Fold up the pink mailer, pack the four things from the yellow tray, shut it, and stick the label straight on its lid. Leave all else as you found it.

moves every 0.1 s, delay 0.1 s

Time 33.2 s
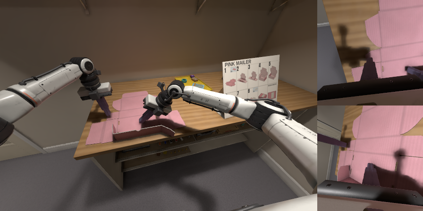C540 R476607344439579509578559520000e585561309 L431603354507600502597493523000e411541279 E486540

hold
L500506501500500500540
L501510502500500500540
L501511502500500500540
L501510501500500500540
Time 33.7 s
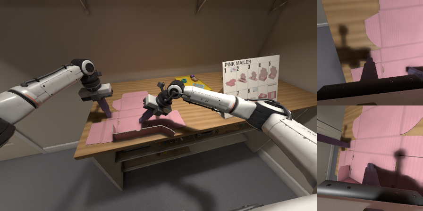C540 R476607344439579509578559520000e585561309 L432606354507600502597493523000e411543279 E486540

L501509501500500500540
L501508501500500500535
L504505502
L507503503
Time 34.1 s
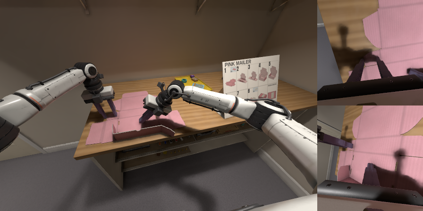C540 R476608344439579509578559520000e585561309 L432609354506600502597493523050e412544280 E486540

L510502503
R500517494 L510502503
L510501503500500498500
L510500503
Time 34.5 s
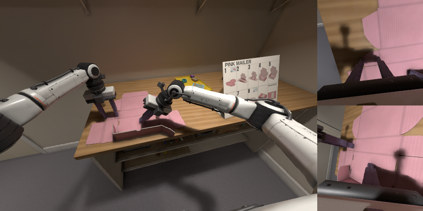C540 R476607345439579509578559520000e586561309 L434609355505600502597495523051e414544281 E486540

L509498503
L509494502
L512485502501501495500
L515478503501501492500
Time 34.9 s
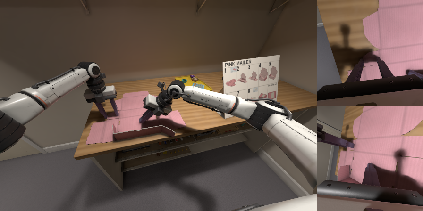C540 R476607344439578509578559520000e586561309 L434607355505600502597494523051e414542281 E486540

L522475505502500489500
L527478506503500487500
L533484507503501486500
L537492508502501486500
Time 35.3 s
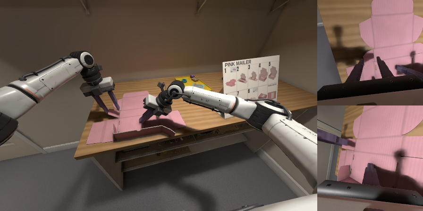C540 R476608345439578509578559520000e586561309 L440595357518598505596481523051e413539281 E486540

L539503509502500486500e504507501
L535514508502500486500
R500518495 L526525507502500487500
L518530506502500489500
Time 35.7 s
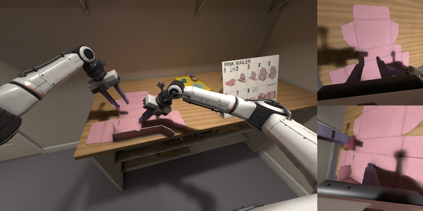C540 R475607345438578509578559520000e585561309 L455594360536593508591463521050e415543281 E486540

L516520506503500491500
L511517504
L506511502
L501503501
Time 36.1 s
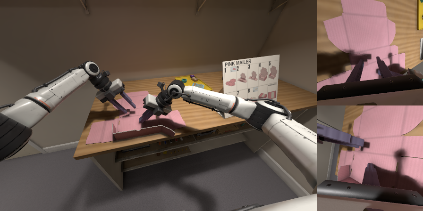C540 R476607344439578509578559520000e585561309 L461602361545589511586454520050e415549281 E486540

L491490499499500503500
L481478498498500507500
L472479496497500511500
L467488497497499515500
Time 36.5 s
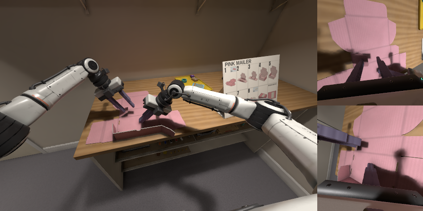C540 R476607344439578509578559520000e585561309 L456596360538592510590461521050e414543281 E486540

L473499506501499517500
L483508516504499517500
L489511521505498517500
L492512522506498516500
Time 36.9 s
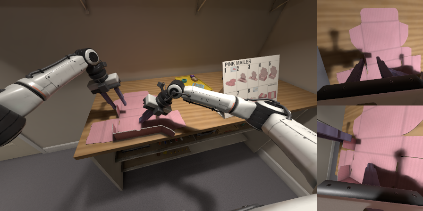C540 R476607344439578509578559520000e585561309 L445596364514598512596484522050e420538283 E486540

L497514521506499513500
L502516517505500510500
L506517508503500506500
L507517501e501504501
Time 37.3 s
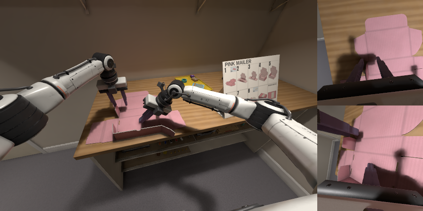C540 R476607344439578508578559520000e585561309 L445602371495598520597500522050e428540285 E486540

Re498501500 L505511500
hold
hold
hold
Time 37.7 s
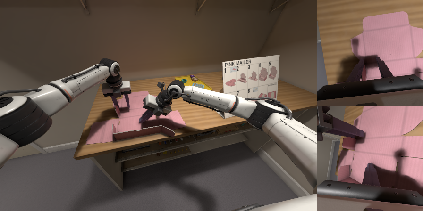C540 R476608344439578508578559520000e585560309 L447605371494598521597501523050e428540285 E486540

L501502501501501500500
L503501502503501500500
R500519494 L502497500500501500500
L501491497497500499500
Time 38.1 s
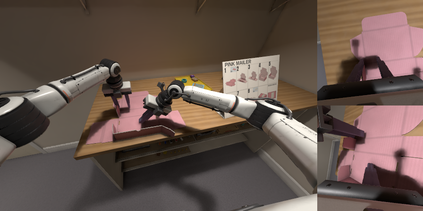C540 R476607344439578508578559520000e586560309 L448605371494597523598501521050e427540285 E486540

R500520494 L503484494496500499500
L502480490495500499500
L503480486493500498500
L503485482492500498500
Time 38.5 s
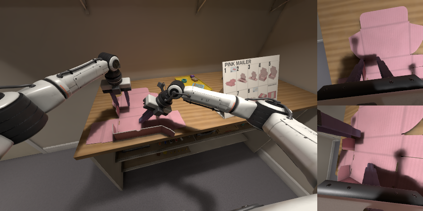C540 R476607344438578509578559520000e586560309 L449597367496598517598500521050e428536285 E486540

L504488480496500499500
R500520495 L505491477501499501500
L504496476506499502500
L504500476509499502500
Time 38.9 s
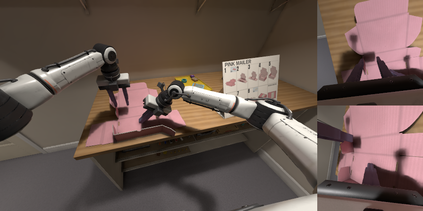C540 R476607344438578508578559520000e586560309 L451591359495599516598501521050e415534281 E486540

L504504476510499502500
L505508476511500502500
L505513479508500501500
L504516482504500499500
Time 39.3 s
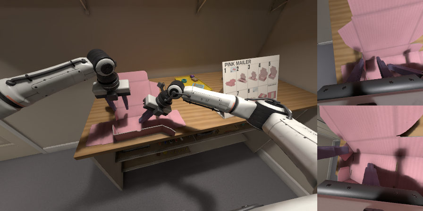C540 R476608345438578509578559520000e585560309 L453590349491593535598502521050e402536275 E486540

R501520495 L503514490501500499500
L501511497
hold
hold
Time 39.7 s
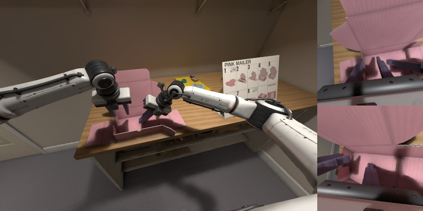C540 R476608345438578509578559521000e586560309 L454592345490592537598502521050e401537274 E486540

L499510497499498498500
R501521495 L499513493500496498500
R501522495 L499513493500497499500
L499513495
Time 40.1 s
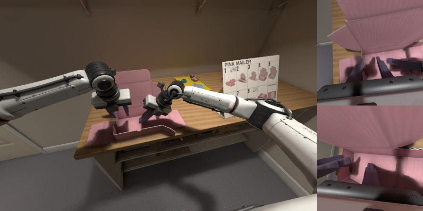C540 R476608345438578509578560521000e586560309 L454594342490592537597501524050e400538274 E486540

L500511498
R500523495 L499507502
L497501508
Re495506500 L496495514e504493502
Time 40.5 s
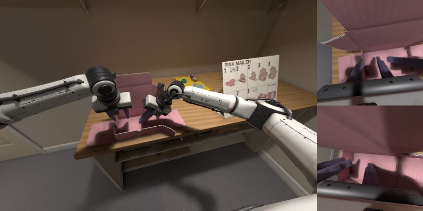C540 R475608345438578509578560521000e585560309 L454595341489592537597501525050e400539274 E486540

L496494516497500498500
L496496517495500498500
L495496522491500497500
L493496527486500496500
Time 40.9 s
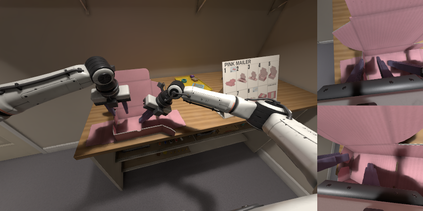C540 R476607345438578509578559520000e585560309 L452591347491595531597501525050e405535277 E486540

L493500528486500496500
L494503527489500496500
L494505524493500498500
L494506520497500499500
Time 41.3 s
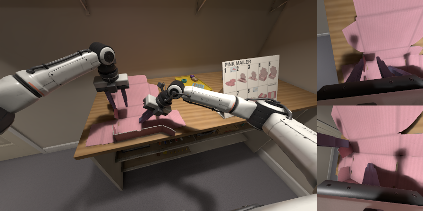C540 R476607344438578509578559520000e585560309 L450590358497599512597500525050e422534284 E486540

L488505511499500500500
L481505500499500500500
L484510493496500499500
L493516490493500498500
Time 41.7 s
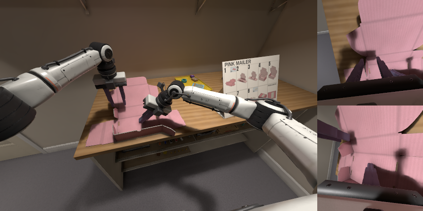C540 R476607345438578509578559520000e586560309 L444592360497600508597500525050e422535284 E486540

R501523495 L499518489492500498500
L499516489493500498500
L498511494495500499500
hold
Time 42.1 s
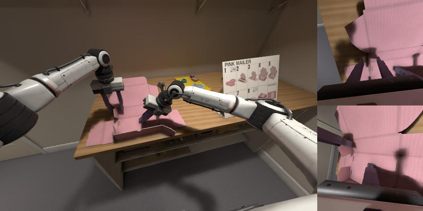C540 R476607344438578509578560520000e586560309 L443598355501600498597500525050e424538284 E486540

L500502501
hold
L500501502500500500460
L499502502500500500460
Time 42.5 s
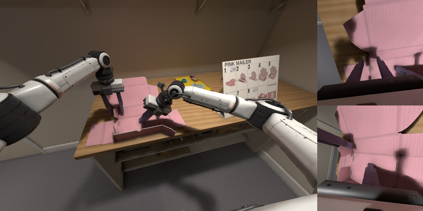C540 R476607344438578509578560520000e586560309 L443599355500600497597500525050e424538284 E486540

L499502501500500500460
L499502501
L499502502499500500472
hold
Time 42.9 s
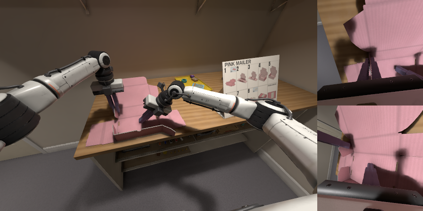C540 R476607344438578509578560520000e586560309 L443599355500600497597500525002e424538285 E486540

L499501501500500500500
L499501500505500501500
L500501498510500503500e463501489
R500523495 L500500497513500504500
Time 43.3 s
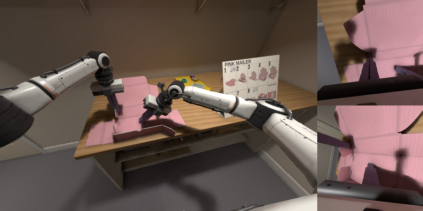C540 R476608345438578509578560520000e586560309 L443599354498600505597501525002e416538282 E486540

L500501496515500504500
L500501496516500504500
L500501496516501504500
L500502496515501504500
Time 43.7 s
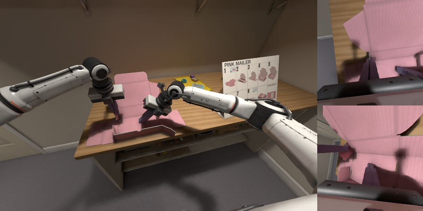C540 R476608345438578509578560520000e586560309 L444598351491594533597501525002e401540274 E486540

L500502496515500504500e482499488
Re496508499 L500503496515499505500e486501489
L500503496515499505500e489505491
L500504497515499505500e493506494
